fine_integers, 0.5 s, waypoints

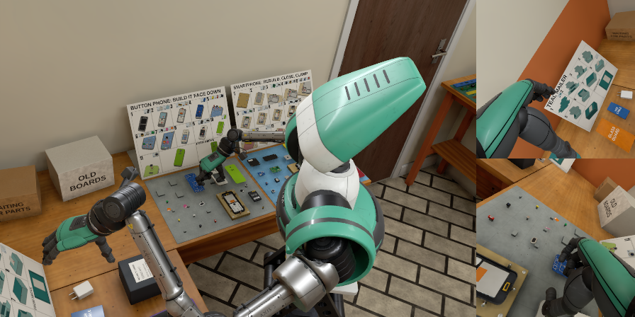R 326 -443 855, -4 8 -100, 85 53 1, 31, tips 16 15 107, 16 78 108, 6 44 74, -10 40 66, -21 39 59. L 530 276 1293, 0 0 -100, -100 0 0, 96, tips 15 12 123, 21 -106 124, 4 -106 125, -13 -107 122, -28 -104 102. Base. Camera 237 854 2098, 0 -76 -64, -99 -9 11
32605,-44271,85541,-14875,-26796,-824,3094,1606,1505,10717,1599,7827,10780,578,4370,7385,-983,4008,6566,-2124,3889,5949,53007,27622,129293,-22214,22213,8,9600,1505,1199,12309,2111,-10566,12423,396,-10621,12529,-1255,-10689,12155,-2813,-10440,10220,0,0,0

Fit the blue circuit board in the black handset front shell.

38863,-46585,84418,-14494,-26850,-747,3080,1557,1563,10703,1614,7770,10795,576,4371,7355,-986,4007,6524,-2101,3892,5908,52983,27650,129294,-22221,22216,4,9600,1502,1198,12309,2112,-10565,12424,396,-10619,12530,-1256,-10691,12154,-2813,-10439,10221,-3,20,1
